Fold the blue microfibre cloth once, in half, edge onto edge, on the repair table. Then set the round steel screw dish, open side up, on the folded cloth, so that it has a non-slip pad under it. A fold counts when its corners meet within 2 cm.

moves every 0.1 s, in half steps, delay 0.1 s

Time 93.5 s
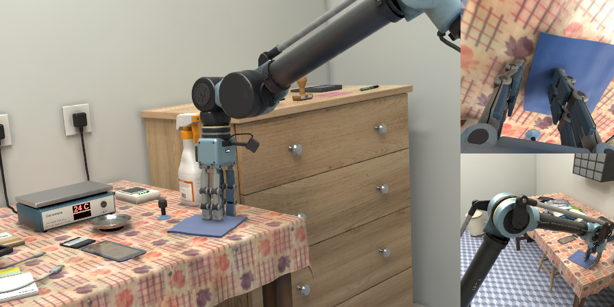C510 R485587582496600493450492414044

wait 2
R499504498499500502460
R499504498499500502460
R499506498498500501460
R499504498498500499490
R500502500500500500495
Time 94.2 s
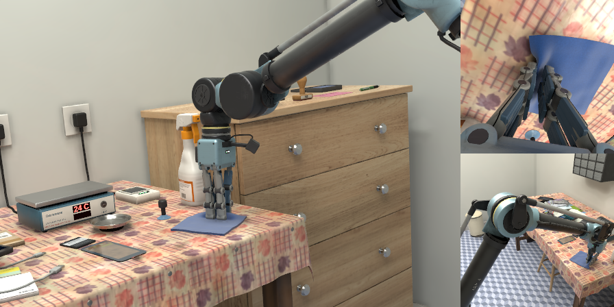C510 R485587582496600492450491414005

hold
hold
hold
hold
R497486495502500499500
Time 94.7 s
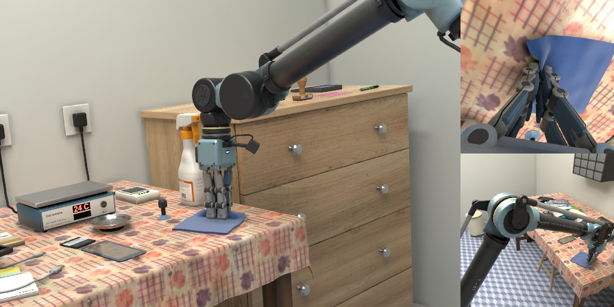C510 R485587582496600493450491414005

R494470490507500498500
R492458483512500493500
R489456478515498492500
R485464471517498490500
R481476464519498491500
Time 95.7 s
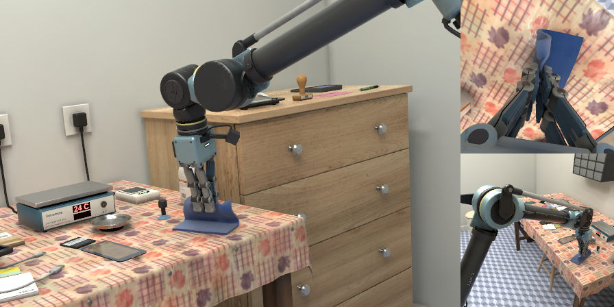C510 R478580568510598519454521414004

R489514480510500494500
R495508488505500497500
hold
hold
hold
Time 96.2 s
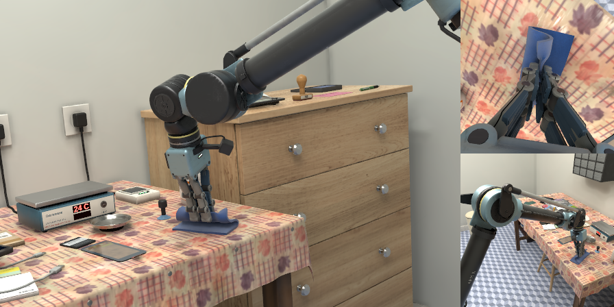C510 R476582565512597523455526415004

hold
R500498500500500500540
R500498500500500500540
R501498498500500500540
R499498498502500501540
R499498498502500501540
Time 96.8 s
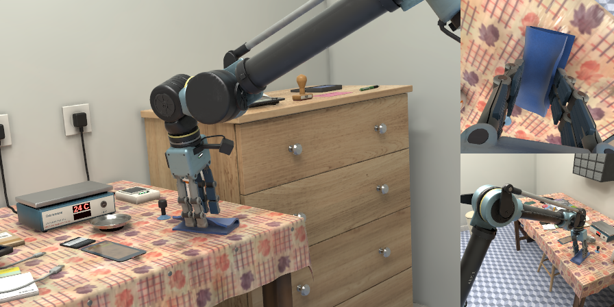C510 R476582566512597523454526415056

R501498498500500500540
R501498498500500500533
hold
hold
hold
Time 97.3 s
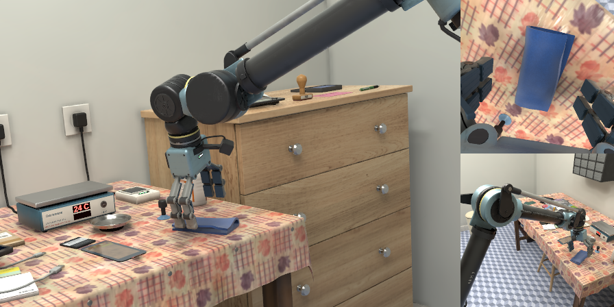C510 R476582565512597523454526415120

R499496498
R493482490
R480468482498500499500
R457460484493500502500
R432462498490502506500
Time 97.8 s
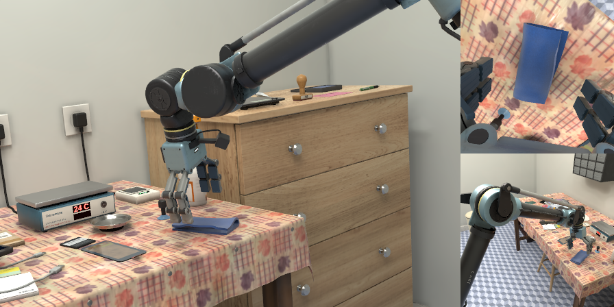C510 R472577563511597521454524414120

R415474514488502507500
R407488530488502507500
R404498540488502507500
R403500542487502509500
R403500542487500509500
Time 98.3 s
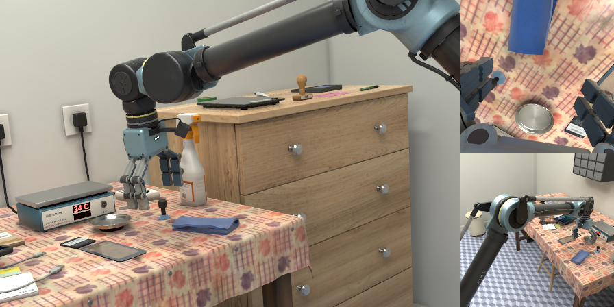C510 R449574571506599510451512413120

R403504542487500509500
R409516537489502509500
R421532532490502507500
R444546524
R465552515499500504500
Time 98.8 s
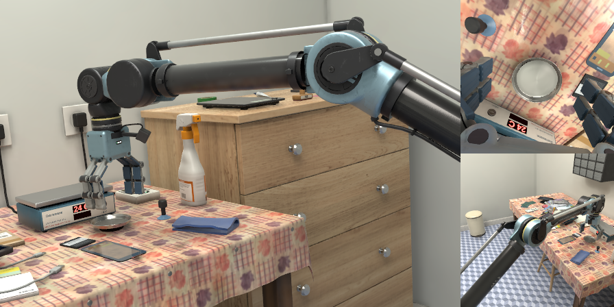C510 R428580580502600500450501413120

R482544505
R491532502
R496516499
R499504498
hold
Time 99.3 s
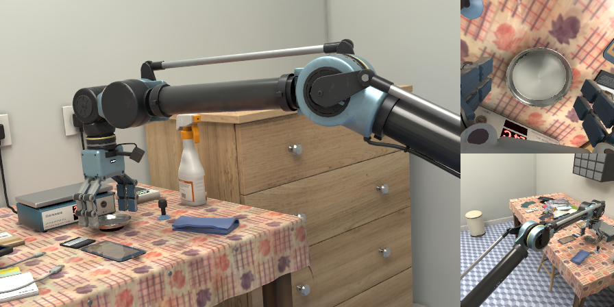C510 R425587581500600500450500413120

hold
R501498498500500500460
R501498498500500500460
R501498498500500500460
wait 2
R501498498500500500462
hold
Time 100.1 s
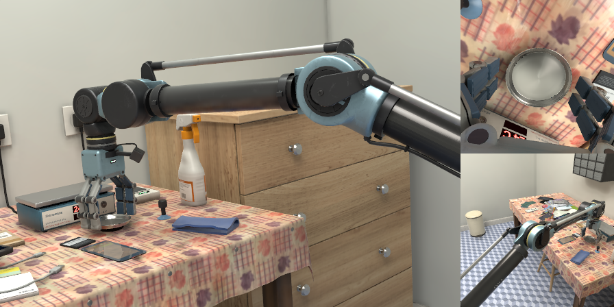C510 R425587581500600500450500413088

hold
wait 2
R503478497
R507454496
R521432491
R537426487
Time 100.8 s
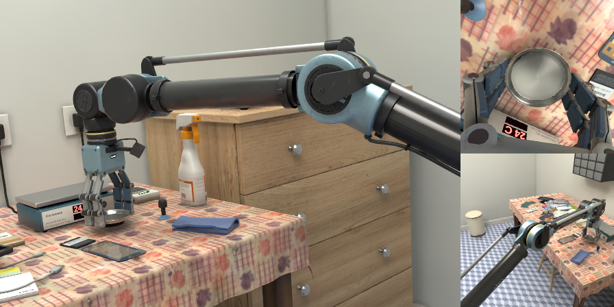C510 R426581581500600500450500413087

R559440481
R579464476
R595484472
R602490470
R604496469
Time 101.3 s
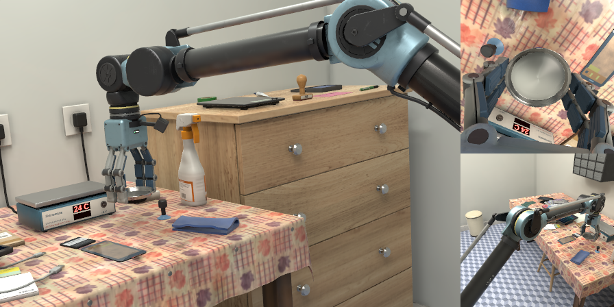C510 R445571575499600501450500413087

R604496469
R600502470
R592508474
R572524479
R552538483
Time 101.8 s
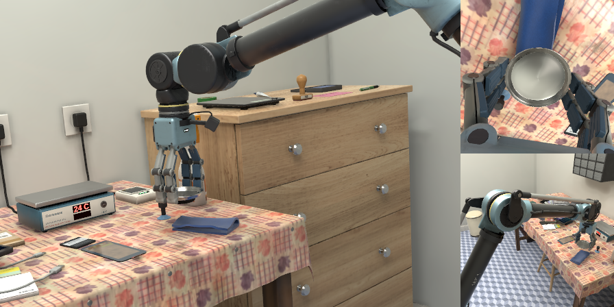C510 R470572568499600501450500413087

R530546490
R516542494
R505534497
R502522499
R501510498
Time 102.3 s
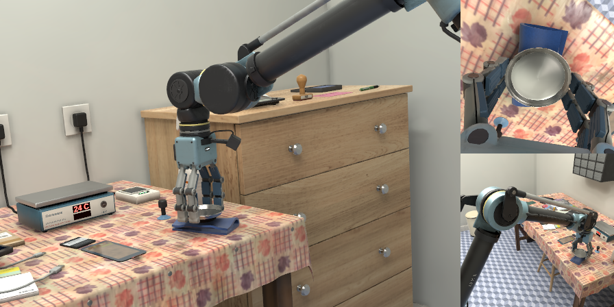C510 R476583566500600500450500413087

R501502498
hold
hold
R498498499500500500523
hold
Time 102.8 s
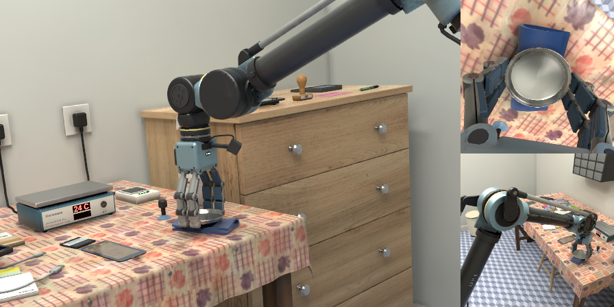C510 R476584566500600500450500413087

R501498498
hold
hold
R499486498
R499468498
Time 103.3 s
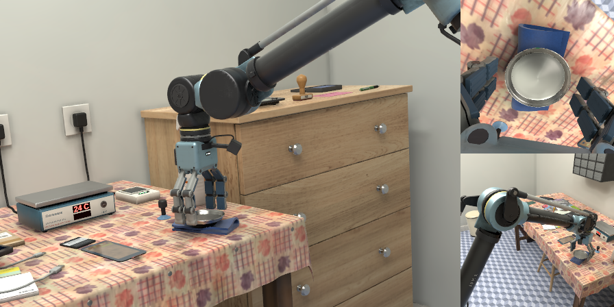C510 R476583566500600500450500413110

R501446496
R506432493
R516426486
R529428477
R535440470
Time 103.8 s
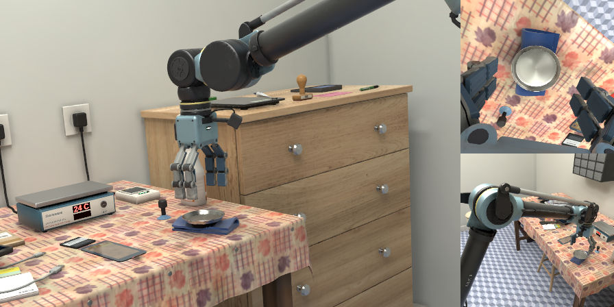C510 R479567564500600500450500413110

R535454470
R527468476
R521476483
R511486489
hold
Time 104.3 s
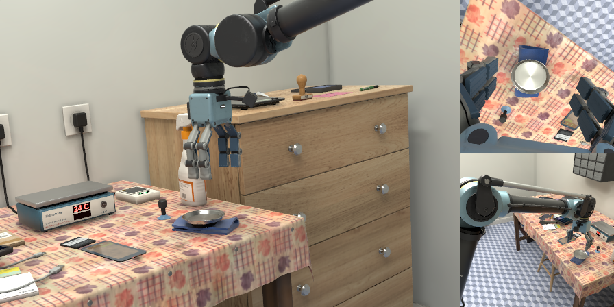C510 R486559559500600500450500413110

hold
hold
R501498498
hold
hold
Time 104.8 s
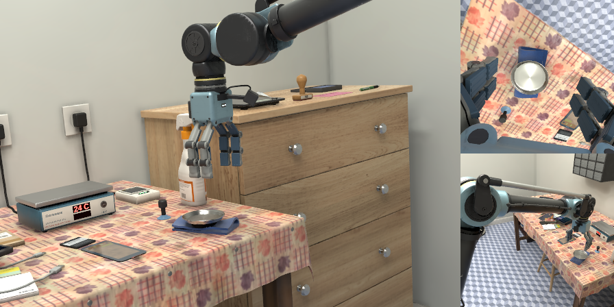C510 R486559559500600500450500413110

hold
hold
hold
hold
hold
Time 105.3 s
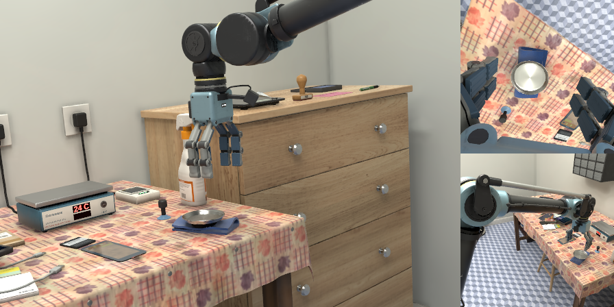C510 R486559559500600500450500413110

done
